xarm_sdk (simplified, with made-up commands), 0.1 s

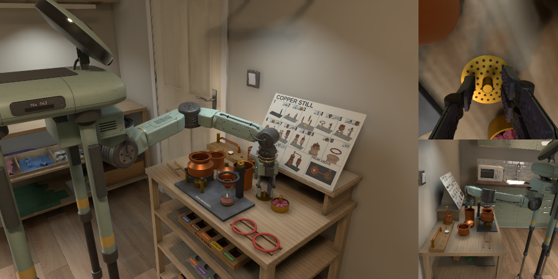R 733 -270 23, 0 0 -100, 87 -49 0, 34. Base. Camera -121 -1011 715, 56 74 -38, 80 -61 0
arm.set_servo_cartesian([732.5, -269.6, 23.2, 179.9, 0.0, 60.9])
arm.set_gripper_position(239)
base.move(0.0, 0.0, 0.0)

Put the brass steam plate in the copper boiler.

arm.set_servo_cartesian([732.7, -269.7, 23.1, 179.9, 0.0, 60.9])
arm.set_gripper_position(48)
